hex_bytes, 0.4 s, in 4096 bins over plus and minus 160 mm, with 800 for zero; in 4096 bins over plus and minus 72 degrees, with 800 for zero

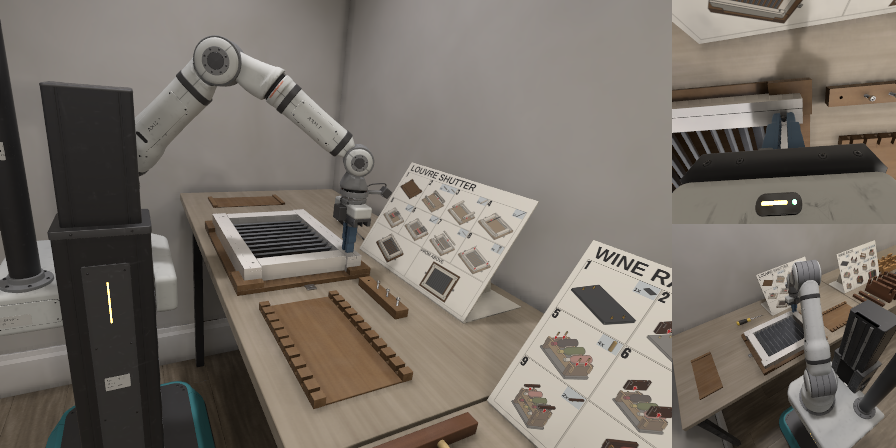R 66 374 935, -1 100 1, 44 1 -90, 8. Base. Camera 445, 3 32 95, 100 -9 0

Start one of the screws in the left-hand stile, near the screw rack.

8008008007FF8018FBF24800800800
